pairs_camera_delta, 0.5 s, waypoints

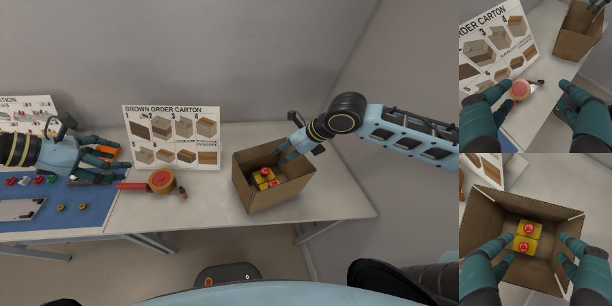R 194 -3 524, -23 37 90, 81 -45 39, 68, tips 19 -41 131, 19 43 132, -19 43 132, -19 -42 131. L -294 19 398, 49 16 86, 66 57 -48, 70, tips 18 43 131, 19 -43 131, -19 -44 132, -19 44 131. Base. Head -6 50. Camera 1485, 0 -64 -77

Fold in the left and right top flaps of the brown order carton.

R: position x=+50 y=-15 z=+12 rotation rx=+3.7 ry=-15.7 rz=-12.6 grip=-13 thumb thumb_x=+0 thumb_y=+8 thumb_z=-1 index index_x=+0 index_y=-11 index_z=-1 middle middle_x=+0 middle_y=-10 middle_z=-1 ring ring_x=+0 ring_y=+11 ring_z=-1 | L: position x=+48 y=+12 z=+20 rotation rx=-0.1 ry=+15.9 rz=+18.2 grip=-20 thumb thumb_x=+0 thumb_y=-5 thumb_z=+0 index index_x=+0 index_y=+8 index_z=+0 middle middle_x=+0 middle_y=+7 middle_z=+0 ring ring_x=+0 ring_y=-7 ring_z=+0 | base forward=+0 left=+0 turn_left=+0.0
